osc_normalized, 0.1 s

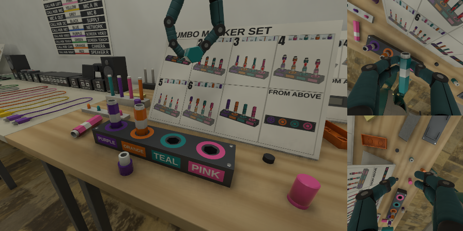R 503 -75 242, 0 0 -100, -76 -65 0, 39, tips 0 -29 145, 12 28 146, -12 28 146. L 431 230 206, -7 9 -99, 66 -74 -11, 19, tips 0 17 145, 12 -18 146, -12 -19 146. Base. Head 40 25. Camera 174 58 205, 70 58 -42, 64 -77 0

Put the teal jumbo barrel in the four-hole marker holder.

[0.000, 0.000, 0.000, 0.000, 0.000, 0.000, 0.37, 0.000, 0.000, 0.000, 0.000, 0.000, 0.000, 0.000, 0.000, 0.000, 0.000, 0.000, 0.000, 0.000, 0.000, 0.000, 0.94, 0.000, 0.000, 0.000, 0.000, 0.000, 0.000, 0.000, 0.000, 0.000, -0.005, -0.051, 0.034, 0.000, 0.000]
